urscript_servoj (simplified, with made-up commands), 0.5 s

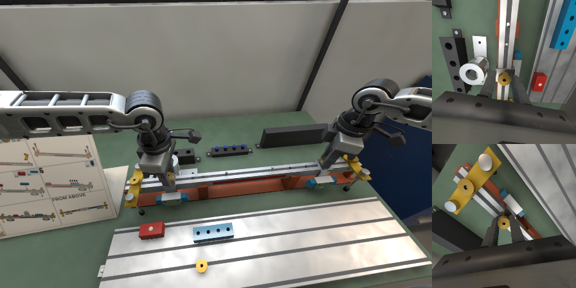R joints 78 77 -87 109 -96 82 152, 387 -371 115, 0 0 -100, -87 50 0, 23. L joints 90 32 -101 110 -94 79 159, 389 88 115, 0 0 -100, -99 17 0, 33. Torso joints 447. Base. Head -7 46. Camera 120 -10 501, 69 -8 -72, -12 -99 0
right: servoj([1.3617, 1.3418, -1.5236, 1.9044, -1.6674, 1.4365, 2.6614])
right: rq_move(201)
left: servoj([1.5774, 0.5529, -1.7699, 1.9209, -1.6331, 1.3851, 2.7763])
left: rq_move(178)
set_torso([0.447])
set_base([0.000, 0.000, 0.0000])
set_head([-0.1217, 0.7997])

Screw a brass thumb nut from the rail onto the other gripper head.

right: servoj([1.3564, 1.3406, -1.5180, 1.9031, -1.6687, 1.4376, 2.7685])
right: rq_move(169)
left: servoj([1.5773, 0.5521, -1.7701, 1.9199, -1.6330, 1.3850, 2.7760])
left: rq_move(254)
set_base([0.000, 0.000, -0.0002])
